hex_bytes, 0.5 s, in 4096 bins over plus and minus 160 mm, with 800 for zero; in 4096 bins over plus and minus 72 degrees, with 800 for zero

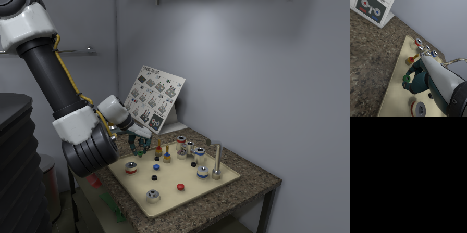R -110 472 841, 0 100 1, 90 0 44, 10, tips 15 28 125, 16 63 126, 7 44 65, -10 41 58, -22 41 53. Base. Camera 512, 2 36 93, 100 -5 0

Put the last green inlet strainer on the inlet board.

B387895448027FC61CFFF80080080080080080080180E7E680280D7F17FD8067F1800800800
